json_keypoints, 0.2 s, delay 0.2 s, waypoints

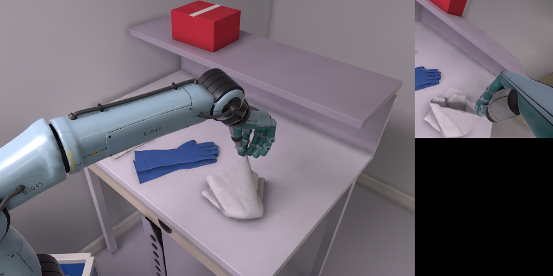R 578 282 240, 3 5 -100, 69 72 5, 0, tips 18 48 149, 25 63 150, 4 59 150, -15 57 145, -33 60 130. Camera 457 -380 788, 3 79 -61, 100 -4 0
{"arm": {"points": [574.5, 276.7, 359.3, 571.2, 274.9, 239.0, 585.0, 289.4, 240.1], "thumb": [18.4, 47.7, 148.9], "index": [25.4, 63.0, 150.1], "middle": [4.4, 59.3, 150.3], "ring": [-15.3, 57.1, 145.0], "little": [-33.3, 59.6, 130.0]}}

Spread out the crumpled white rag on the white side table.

{"arm": {"points": [578.9, 159.8, 240.9, 576.0, 156.8, 120.6, 590.8, 171.4, 121.6], "thumb": [19.1, 65.4, 143.4], "index": [24.3, 52.8, 146.9], "middle": [5.4, 54.0, 147.2], "little": [-33.2, 60.4, 130.0]}}
